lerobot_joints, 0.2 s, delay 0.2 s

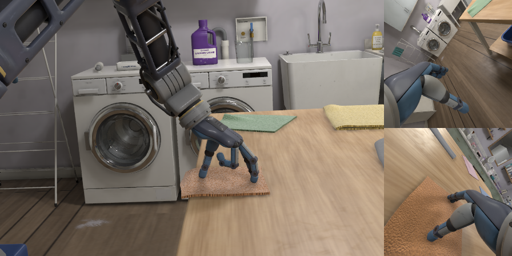R joints 37 46 16 98 113 -53 -51, 640 -461 15, 0 0 -100, -25 -97 0, 81, tips 13 -11 103, 20 89 104, 5 90 105, -9 34 56. L joints 2 9 31 117 134 -29 -117, 641 -40 215, 0 0 -100, -100 0 0, 81, tips 13 10 103, 18 -89 104, 3 -89 105, -11 -90 102. Torso joints 524. Camera -290 -481 318, 97 9 -22, 7 -100 -6
{"right_j1.pos": 37.1, "right_j2.pos": 45.7, "right_j3.pos": 15.9, "right_j4.pos": 97.9, "right_j5.pos": 112.7, "right_j6.pos": -53.0, "right_j7.pos": -51.3, "right_grip.pos": 100, "right_thumb_x.pos": 12.6, "right_thumb_y.pos": -10.5, "right_thumb_z.pos": 103.2, "right_index_x.pos": 19.7, "right_index_y.pos": 89.2, "right_index_z.pos": 104.2, "right_middle_x.pos": 5.3, "right_middle_y.pos": 90.4, "right_middle_z.pos": 105.3, "right_ring_x.pos": -8.6, "right_ring_y.pos": 33.8, "right_ring_z.pos": 55.7, "left_j1.pos": 1.7, "left_j2.pos": 9.2, "left_j3.pos": 30.6, "left_j4.pos": 116.6, "left_j5.pos": 133.8, "left_j6.pos": -29.2, "left_j7.pos": -117.0, "left_grip.pos": 100, "left_thumb_x.pos": 12.6, "left_thumb_y.pos": 10.3, "left_thumb_z.pos": 103.3, "left_index_x.pos": 17.8, "left_index_y.pos": -89.0, "left_index_z.pos": 104.3, "left_middle_x.pos": 3.4, "left_middle_y.pos": -89.5, "left_middle_z.pos": 105.3, "left_ring_x.pos": -10.6, "left_ring_y.pos": -90.1, "left_ring_z.pos": 102.1, "t1.pos": 523.7}

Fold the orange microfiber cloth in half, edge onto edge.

{"right_j1.pos": 37.5, "right_j2.pos": 44.2, "right_j3.pos": 16.8, "right_j4.pos": 97.9, "right_j5.pos": 114.6, "right_j6.pos": -54.4, "right_j7.pos": -53.0, "right_grip.pos": 100, "right_thumb_x.pos": 12.5, "right_thumb_y.pos": -10.3, "right_thumb_z.pos": 103.3, "right_index_x.pos": 19.2, "right_index_y.pos": 89.0, "right_index_z.pos": 104.3, "right_middle_x.pos": 4.9, "right_middle_y.pos": 87.5, "right_middle_z.pos": 106.0, "right_ring_x.pos": -8.7, "right_ring_y.pos": 33.7, "right_ring_z.pos": 56.1, "left_j1.pos": 1.6, "left_j2.pos": 9.3, "left_j3.pos": 30.6, "left_j4.pos": 116.5, "left_j5.pos": 133.8, "left_j6.pos": -29.3, "left_j7.pos": -116.9, "left_grip.pos": 100, "left_thumb_x.pos": 12.6, "left_thumb_y.pos": 10.3, "left_thumb_z.pos": 103.3, "left_index_x.pos": 17.8, "left_index_y.pos": -89.0, "left_index_z.pos": 104.3, "left_middle_x.pos": 3.4, "left_middle_y.pos": -89.5, "left_middle_z.pos": 105.3, "left_ring_x.pos": -10.6, "left_ring_y.pos": -90.1, "left_ring_z.pos": 102.1, "t1.pos": 523.7}
